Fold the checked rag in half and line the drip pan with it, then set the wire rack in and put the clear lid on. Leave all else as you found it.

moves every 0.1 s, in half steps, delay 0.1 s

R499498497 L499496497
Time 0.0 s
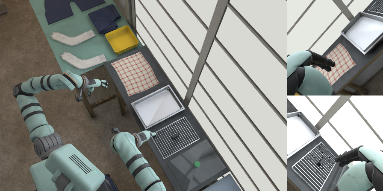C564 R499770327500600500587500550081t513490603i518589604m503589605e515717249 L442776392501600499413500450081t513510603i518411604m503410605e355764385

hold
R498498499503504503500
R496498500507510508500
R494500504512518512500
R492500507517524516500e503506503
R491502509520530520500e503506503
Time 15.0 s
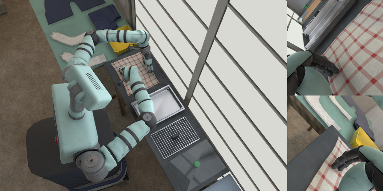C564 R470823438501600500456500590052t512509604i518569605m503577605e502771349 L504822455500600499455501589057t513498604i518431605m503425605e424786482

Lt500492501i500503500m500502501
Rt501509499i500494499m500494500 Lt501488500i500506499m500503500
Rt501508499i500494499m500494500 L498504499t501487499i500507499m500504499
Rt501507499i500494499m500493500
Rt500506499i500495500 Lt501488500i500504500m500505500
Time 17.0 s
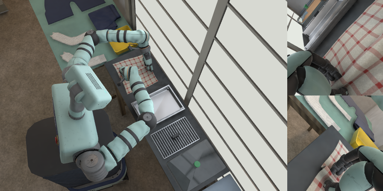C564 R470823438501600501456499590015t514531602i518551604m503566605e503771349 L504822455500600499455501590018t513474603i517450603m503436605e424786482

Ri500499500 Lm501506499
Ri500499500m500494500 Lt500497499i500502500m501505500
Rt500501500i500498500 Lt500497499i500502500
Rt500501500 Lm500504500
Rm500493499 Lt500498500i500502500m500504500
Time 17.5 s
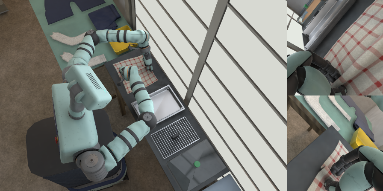C564 R470822439500600501455499590012t514532602i517549604m503565605e503771349 L504822455500600499455501589010t514470602i517454604m504442604e424786482

Rt500502500i500499500 Lt500498500
Rt500505499i500497499m501492499 Lt500495499i500503499m500505499
Rt501514494i500491496m501490498 Lt501486495i499509496m500509498
Rt502520490i499486494m501488497 Lt502480491i499514494m500511497
Rt502519490i499486494m500489497 Lt502480490i499514493m500510497
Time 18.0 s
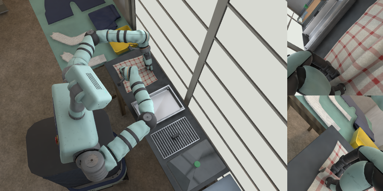C564 R470823438501600501456500590002t514537601i518547603m504555603e503771349 L504822456500600499455501590002t513467602i517455603m504449603e424786482

Lt503480490i499515493
Rt503519490i500485494m500496499 Lt502479490i498516493m500504500
Ri499484494
R499502497t503519490m500497500 Lt503479489i496517492m500504499
Rt503520490i498483493m500496500 Lt504478489i498519491m500505498
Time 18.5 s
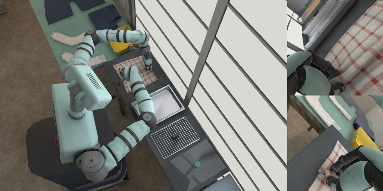C564 R470823438501600500456500590000t513538601i518547604m504550602e503771349 L504822456500600499455501589000t512465602i518455604m503453603e424786482

Rt504521489i500483492m500496499
R503502499i501482492m500496499 Lt504477488
Rt505522488 Lt504476488i498519491m501504498
Rm500496498 L500502500500500500500
R499500497i499481491 Lm501505498
Lt504475487i498520490
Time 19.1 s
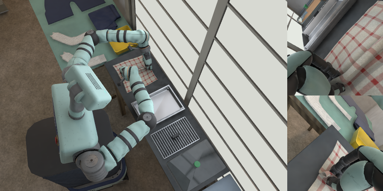C564 R470823438501600500456500590000t512538602i518546605m503548603e503771349 L504822455500600498455501590000t512466603i518457605m504455603e424786482

R499502497 L500502500
Lt504474487m500505498
Li498520490
L500502500m500506498
Lt505473486i498521489
Lm500506497
Lm500506497
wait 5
R499496497 L500496500
R499490497 L500490500
R499484497t504522488m500496498 L498482499
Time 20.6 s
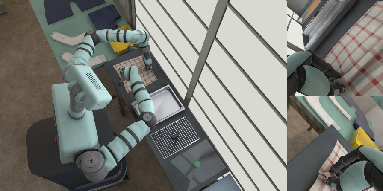C564 R471822438501600500456500590000t512538602i518546605m503548603e503770349 L504822456500600499455501590000t511466603i518458605m504455604e424785483

R495478496 L496478498
R495476496 L497476497i498521489
R497476497t504522488 L499474497
R499474497 L499474497t505472486
R499472497 L499476497m500507497
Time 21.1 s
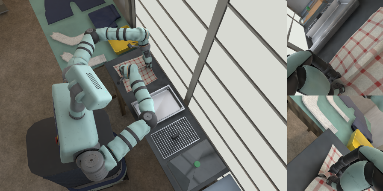C564 R470817438501600500456500590000t512538602i519546605m503548603e503767349 L504816456500600499455501589000t511467603i518458605m504456604e424782483

R499472497 L499474497
R500472496 L499470497
R499472497 L501470498t506472485i497522488m500508496
R499470497 L501472498
R497470497 L499470497
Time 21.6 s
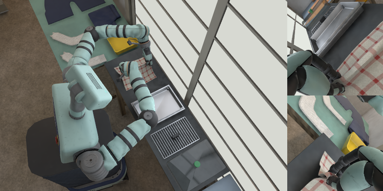C564 R471811438501600500456500590000t512538602i519546605m503548603e503763349 L504810456500600499455501590000t511466604i518457606m503455604e425779484

R497470497 L499470497
R497470497 L499470497
R497472497 L496472498
R497472497t504522488m501495498 L496472498
R499474497 L499472497
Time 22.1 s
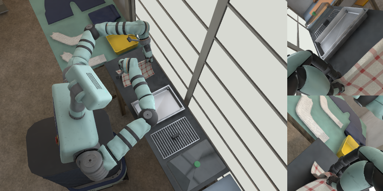C564 R470803438501600500456500590000t512538602i519546605m503548603e503759349 L504803456500600499455501589000t511465604i519458605m503455604e425775484

R499476497 L499474497
R499476497 L499476497
R499476497i498480491 L501476498
R497478497 L501478498
R497480497t504523487 L499482497
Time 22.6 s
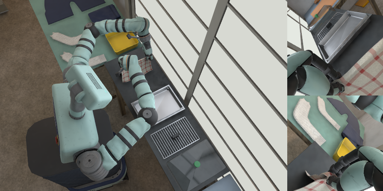C564 R471796438501600500456500590000t512538602i517546605m504548603e503755349 L504796456500600499455501589000t511465603i519458605m502455604e427771484

R497484497i499480490m500495498 L499484497
R497490497
hold
hold
hold
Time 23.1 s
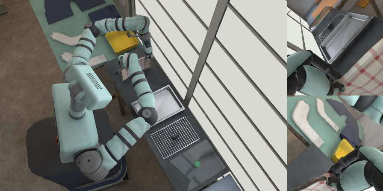C564 R471794438501600500456500590000t512538602i518546605m504548603e503754349 L504794456500600499455501589000t511465603i519458605m502455604e427770484

hold
hold
hold
hold
hold
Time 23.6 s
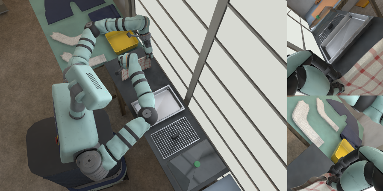C564 R471794438501600500456500590000t512538602i518546605m504548603e503754349 L504794456500600499455501590000t511465603i519458605m502455604e427770484

hold
hold
R499496497
hold
Rm500495498
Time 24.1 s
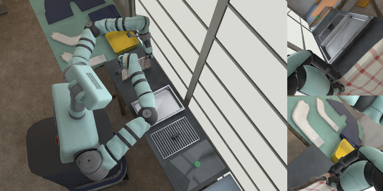C564 R471794438501600500456500590000t512538602i518546605m504548603e503754349 L504794456500600499455501590000t511465603i519458605m502455604e427770484

hold
hold
Rt504524487i498480490
hold
hold
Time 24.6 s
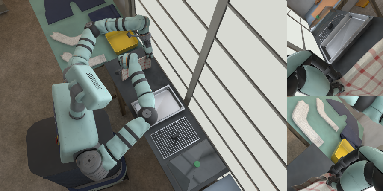C564 R471794438501600500456500590000t512538602i518546605m503547603e503754349 L504794456500600499455501590000t510465603i519459605m502455604e427770484

hold
Rm500494497
hold
hold
hold
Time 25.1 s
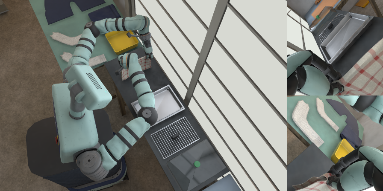C564 R471794438501600500456500590000t512538603i518546605m503547603e503754349 L504794456500600499455501590000t510465603i519459605m502455604e427770484

hold
hold
hold
hold
hold
